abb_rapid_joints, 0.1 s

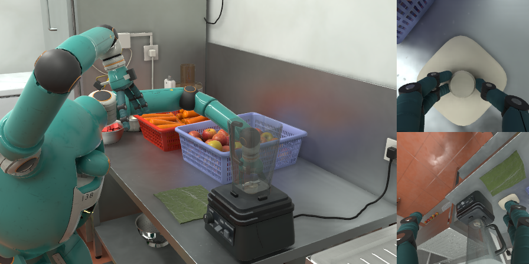R joints 153 53 -71 116 122 -94 5, 305 -16 403, 34 2 -94, -9 100 -1, 126, tips 0 -75 146, 12 74 147, -12 74 147. L joints 98 63 -90 74 -96 80 30, 594 367 37, 3 28 -96, 100 -9 0, 35, tips 0 27 146, 12 -25 147, -12 -26 147. Torso joints 433. Camera 808 -1121 782, -26 91 -33, 96 28 1
T_ROB_R: MoveAbsJ [152.8,53.0,-70.6,116.4,122.4,-94.4,5.3], vmax, fine, tool0;
T_ROB_R: g_MoveTo 126.1;
T_ROB_R: Set_thumb [0.0,-74.9,145.6];
T_ROB_R: Set_index [11.5,73.6,146.7];
T_ROB_R: Set_middle [-11.5,73.6,146.7];
T_ROB_L: MoveAbsJ [98.2,62.6,-89.8,74.1,-96.0,79.8,30.2], vmax, fine, tool0;
T_ROB_L: g_MoveTo 34.6;
T_ROB_L: Set_thumb [0.0,26.5,146.4];
T_ROB_L: Set_index [11.5,-24.9,147.2];
T_ROB_L: Set_middle [-11.5,-25.5,147.3];
Set_torso [433.4];

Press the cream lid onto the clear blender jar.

T_ROB_L: MoveAbsJ [98.2,62.5,-89.8,74.0,-96.0,79.8,30.1], vmax, fine, tool0;
T_ROB_L: g_MoveTo 19.6;
T_ROB_L: Set_thumb [0.0,15.5,142.4];
T_ROB_L: Set_index [11.5,-17.9,144.2];
T_ROB_L: Set_middle [-11.5,-17.5,144.3];
